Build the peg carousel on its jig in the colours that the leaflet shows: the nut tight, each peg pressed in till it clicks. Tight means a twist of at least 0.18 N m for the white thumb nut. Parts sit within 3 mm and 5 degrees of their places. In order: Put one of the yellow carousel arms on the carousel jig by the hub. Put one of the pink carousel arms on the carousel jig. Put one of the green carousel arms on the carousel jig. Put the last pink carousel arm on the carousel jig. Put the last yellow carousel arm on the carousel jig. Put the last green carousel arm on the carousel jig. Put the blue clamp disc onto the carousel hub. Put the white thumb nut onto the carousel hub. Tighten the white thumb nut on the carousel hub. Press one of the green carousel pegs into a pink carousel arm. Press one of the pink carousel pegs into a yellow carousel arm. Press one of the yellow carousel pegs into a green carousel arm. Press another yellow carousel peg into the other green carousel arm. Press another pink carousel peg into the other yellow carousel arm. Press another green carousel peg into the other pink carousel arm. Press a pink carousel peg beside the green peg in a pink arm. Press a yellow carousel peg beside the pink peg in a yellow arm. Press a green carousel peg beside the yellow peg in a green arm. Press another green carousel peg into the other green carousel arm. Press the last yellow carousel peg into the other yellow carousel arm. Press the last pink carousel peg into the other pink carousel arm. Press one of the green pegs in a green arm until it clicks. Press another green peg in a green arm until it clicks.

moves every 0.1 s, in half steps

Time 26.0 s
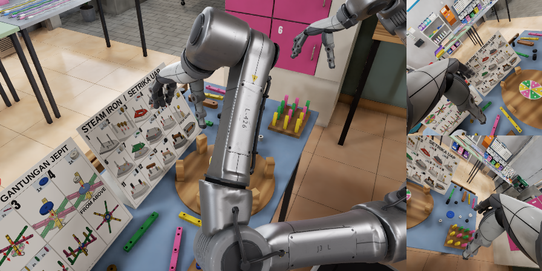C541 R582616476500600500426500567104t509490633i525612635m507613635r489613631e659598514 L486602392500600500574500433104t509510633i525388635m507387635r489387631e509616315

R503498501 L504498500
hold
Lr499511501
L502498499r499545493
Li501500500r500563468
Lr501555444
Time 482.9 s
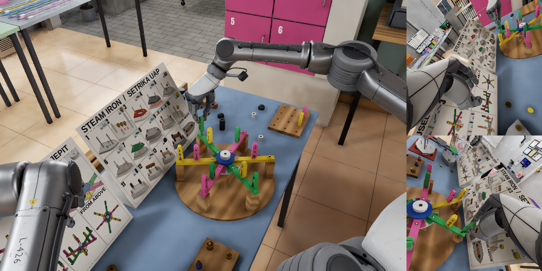C541 R494657456497600499414497449000t517539634i518561635m507549568r489546560e594600435 L428638351500600500507500400032t515473634i525425635m507425635r489456571e464591245

R504500498t502526489
Rt502526489
Rt502526489
Rt502526489
Rt502526489
Rt502526489
Rt502526489
Rt502526489
Rt502526489
Rt502526489
Rt502526489
R504498498t502526489
Rt502526489
R507500498t502526489
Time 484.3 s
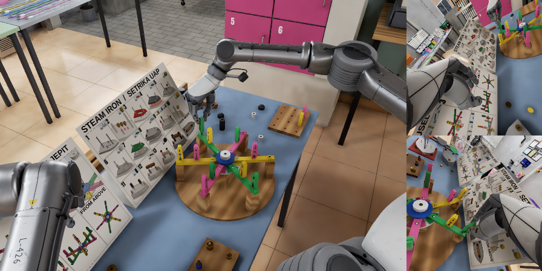C541 R494658456497600499414497449000t517539634i518561635m507549568r489546560e594600435 L428638351500600500507500400032t515473634i525425635m507425635r489456571e464591245

R507502498t502526489
R504502498t502526489
R503502497t502526489
R503502497t502526489
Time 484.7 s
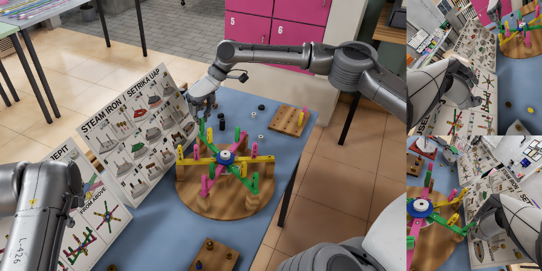C541 R494658456497600499414497449000t517539634i518561635m507549568r489546560e594601435 L428638351500600500507500400032t515473634i525425635m507425635r489456571e464591245

R504504498t502526489
R504504498t502526489
Rt502526489
Rt502526489
Rt502526489
Rt502526489
Rt502526489
R504502498500498500500t502526489
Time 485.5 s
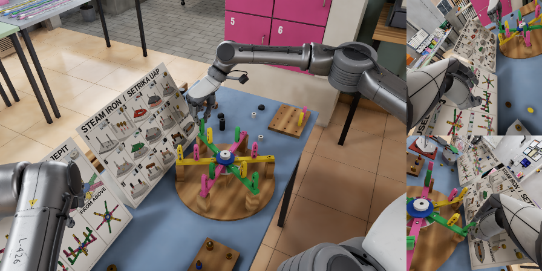C541 R494659456497600499414497449000t517539634i518561635m507549568r489546560e594601436 L428638351500600500507500400032t515473634i525425635m507425635r489456571e464591245

R503504500500496500500t502526489
R503508500t502526489
R504510498t502526489
R504510498t501526489
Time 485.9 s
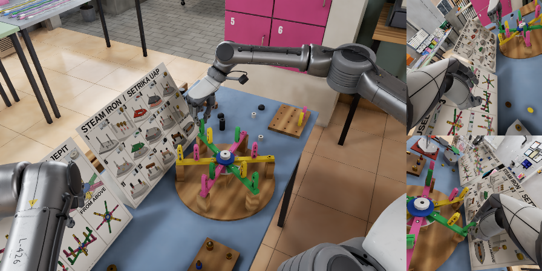C541 R494660456497600499415497447000t517540634i518561635m507549568r489546560e594602435 L428638351500600500507500400032t515473634i525425635m507425635r489456571e464591245

R503512500t501526489
R503516500t501526489
R503516500t501526489
Rt501526489
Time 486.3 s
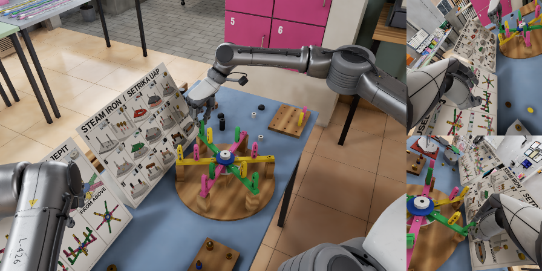C541 R494661456497600499415497447000t517540634i518561635m507549568r489546560e593603435 L428638351500600500507500400032t515473634i525425635m507425635r489456571e463591245

R504510498t501526489
R504506498t501526489
R504500498t501526489
R504494498t501526489
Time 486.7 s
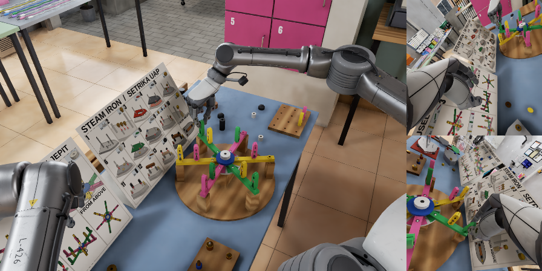C541 R494661456497600499415497447000t517540634i518561635m507549568r489546560e594603435 L428638351500600500507500400032t515473634i525425635m507425635r489456571e463591245

R504490498t501526489
Rt501526489
Rt501526489i505473487
Rt501526489
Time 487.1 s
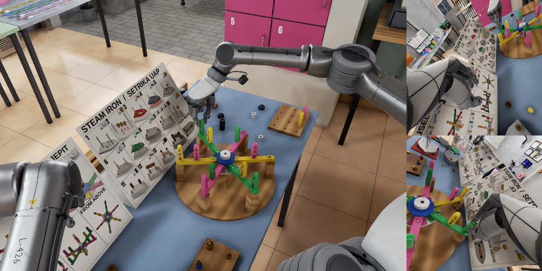C541 R494660456497600499415497447000t517539634i517561635m507549568r489546560e594602435 L428638351500600500507500400032t515473634i525425635m507425635r489456571e464591245

Rt501526489
Rt501520492i504480491
R503498500t500507498i501493498
R503500500t500499500i499500500
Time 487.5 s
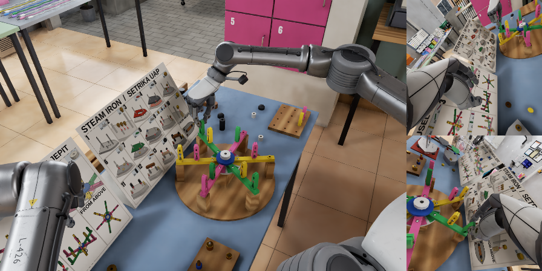C541 R494660456497600499415497447000t517539634i520562636m507548568r489546560e594603435 L427638351500600500507500400032t515473634i525425635m507425635r489456571e464591245

Ri498501500
Rt500499500i499501500
R504496498
R504494498t500498499i499502499
R504488498t499495499i498506499m500499503r500499503
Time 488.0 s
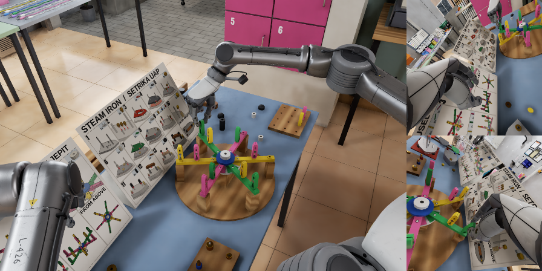C541 R494660456497600499415497447003t516536634i518564636m507548568r489546560e594603435 L427638351500600500507500400032t515473634i525425635m507425635r489456571e464591245

R504482498t499495500m500499505r500498506e491490492
R505476497i499504500m500497506r500497507e491486492
R507470498t500499501m499499507r500498507e492488494
R510458500m499500505r500499505e497484495
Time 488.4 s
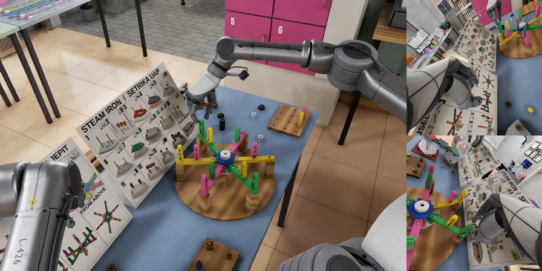C541 R495655456497600499415497447010t515531634i516569635m507546574r489543568e594599435 L427638351500600500507500400032t515473634i525425635m507425635r489456571e464591245

R516448505m500501505e504478498
R538460513500502500500m500501504r500500502e528478513
R562474519500508500500e558478526
R580488526500516500500e582478533
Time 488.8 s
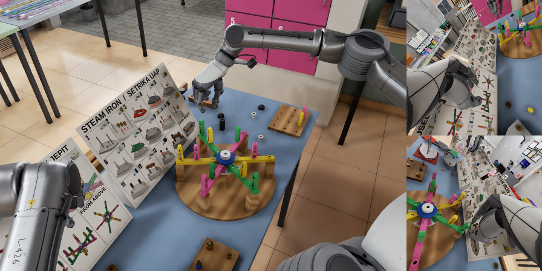C541 R502647459497600499414497450010t515532634i516570635m507547579r489543571e603593438 L427638351500600500507500400032t515473634i525425635m507425635r489456571e464591245

R585496528500522500500e591476530
R588500528498526499500e592474523
R588502528498528499500e588474515
R585502528498530499500e585472507
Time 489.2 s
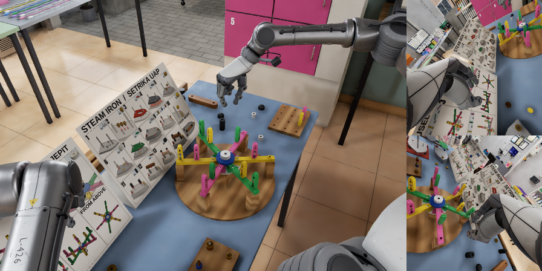C541 R521647466497600500405498467010t515532634i516570635m507547580r489543571e625586443 L428638351500600500507500400032t515473634i525425635m507425635r489456571e464591245

R583500528500532500500e578468502
R580500528501532498500
R578504527500532497500
R577504526498532499500
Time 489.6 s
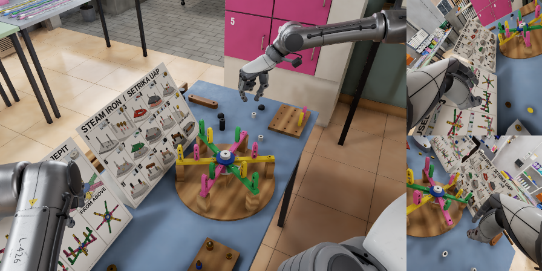C541 R538648472498600500400498492010t515532634i516570635m507547580r489543571e642579443 L428638351500600500507500400032t515473634i525425635m507425635r489456571e464591245

R577502526500532500500e554466484
R577500526501532498500
R578498527500532497500
R581500530498532499500e545472480
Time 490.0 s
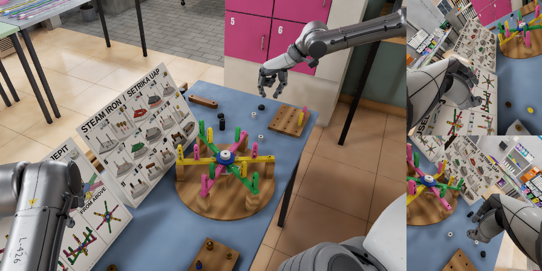C541 R555649478499600500401499517010t515532634i516570635m507547580r489543571e655571438 L428638351500600500507500400032t515473634i525425635m507425635r489456571e464591245

R585502532501532498500
R586502531501530498500
R586502531500528497500
R586506531500524497500
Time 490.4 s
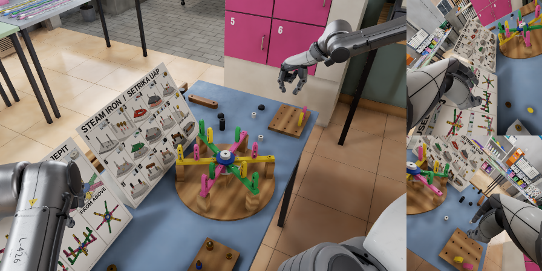C541 R573649485500600500408500539010t515532634i516570635m507547580r489543571e666566433 L428638351500600500507500400032t515473634i525425635m507425635r489456571e463591245

R583516528500518500500e553516491
R571538524500510500500e543532501
R553562517e522538510
R527572509e509546518
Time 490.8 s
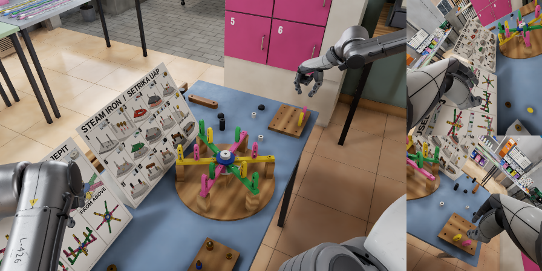C541 R588658491500600500412500547010t515532634i516570635m507547580r489543571e676572433 L428638351500600500507500400032t515473634i525425635m507425635r489456571e463591245

R507572503e498544522
R503560500
R501546498
R503540497e497530513
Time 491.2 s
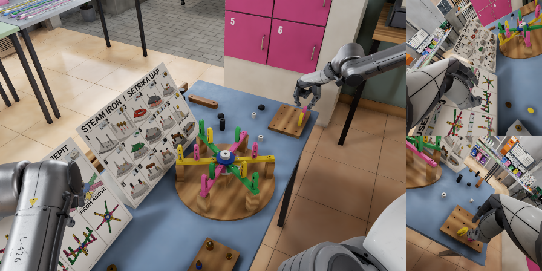C541 R589671491501600500412501547010t515532634i516570635m507547580r489543571e675579436 L428638351500600500507500400032t515473634i525425635m507425635r489456571e463591245

R503536497e506538512
R504530498
R504522498
R501518498
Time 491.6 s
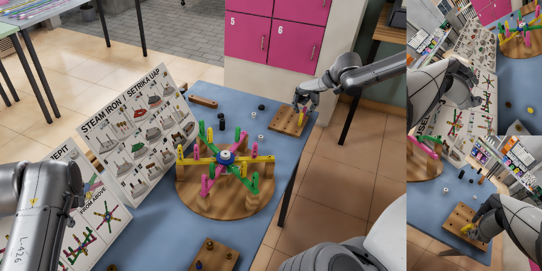C541 R589678491500600500412500547010t515532634i516570635m507547580r489543571e676585438 L428638351500600500507500400032t515473634i525425635m507425635r489456571e463591245

R501514498
R501510498
R503506500
R503502500
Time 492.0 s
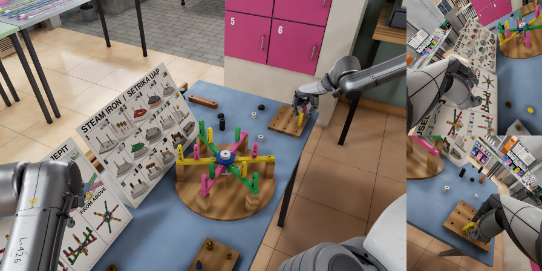C541 R589681491500600500412500547010t515532634i516570635m507547580r489543571e676587439 L428638351500600500507500400032t515473634i525425635m507425635r489456571e463591245

R501500498
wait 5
R501500498
hold
hold
R501498498
hold
Rt501504500i500498501
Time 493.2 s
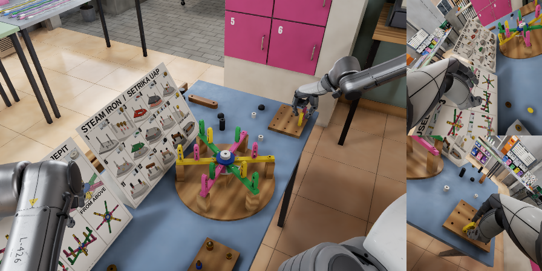C541 R589681491500600500412500547010t515532634i516570635m507547580r489543571e676587439 L428638351500600500507500400032t515473634i525425635m507425635r489456571e463591245

Rt501506500i500497501
Ri501496500
Rt501505500i501493500
Rt501505500i501493500
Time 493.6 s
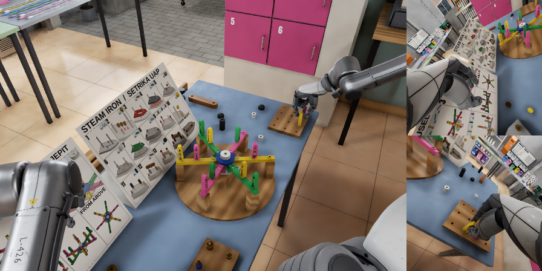C541 R589681491500600500412500547002t516538634i517565636m507547580r489543571e676587439 L428638351500600500507500400032t515473634i525425635m507425635r489456571e463591245

hold
Rt501506498i501494498
Rt502516494i503484493m500500497r500501498
Rt503526489i505474488r500500497
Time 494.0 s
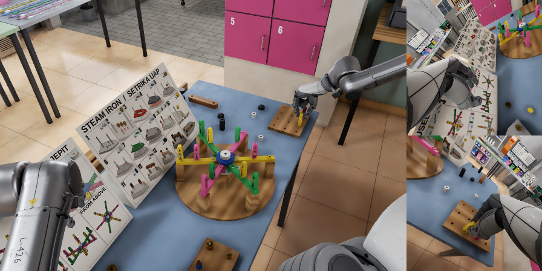C541 R589681491500600500412500547000t517539635i518563636m507547579r489543571e676587439 L428638351500600500507500400032t515473634i525425635m507425635r489456571e463591245

Rt503528488i505473487m500500496r500500497
Rt503528487i505473487m500500497r500500497
Rt503528488m500500497r500500497
R501498498t503527488m500500497r500500497
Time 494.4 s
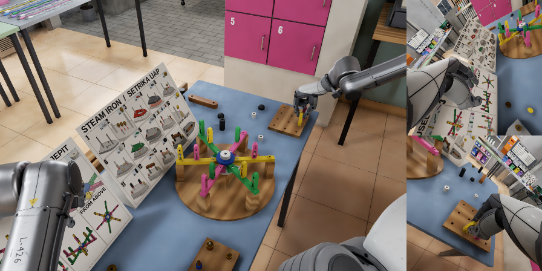C541 R589681491500600500412500547000t517540634i517562635m507547575r489543567e676587439 L428638351500600500507500400032t515473634i525425635m507425635r489456571e463591245

Rt503527488m500500497r500500497
Rt503527488m500500497r500501497
R501496498t503527488m500500497r500501497
R501494498t503527488m500500497r500501497
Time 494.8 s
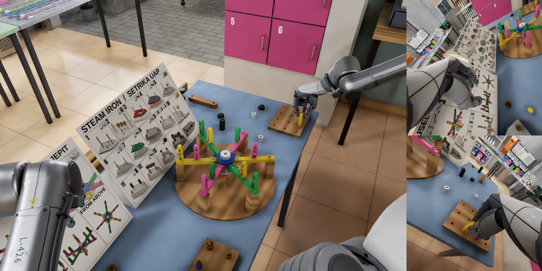C541 R589681491500600500412500547000t517540634i517562635m507548571r489544563e676587439 L428638351500600500507500400032t515473634i525425635m507425635r489456571e463591245

R501490498t503527488m500500497r500501498
R503488497t503527488m500501497
R503484497t503527488r500502499
R503478497t503527488
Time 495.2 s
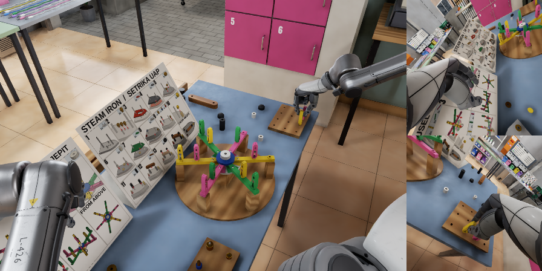C541 R589679491500600500412500547000t517540634i517562635m507548568r489545561e676586438 L428638351500600500507500400032t515473634i525425635m507425635r489456571e463591245

R501466498t503527488
R501452498t503527488
R500440497500502500500t503527488e499468489
R498430496t503527488
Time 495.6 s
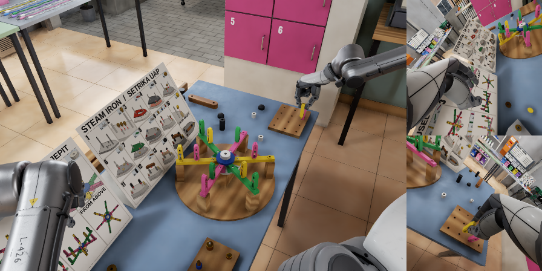C541 R589669491500600500412500548000t517540634i517562635m507549568r489547560e677580436 L428638351500600500507500400032t515473634i525425635m507425635r489456571e463591245

R490428484500510500500t503527488
R479430465500522500500t503527488
R472446449500528500500t503527488
R468470441500532500500t503527488
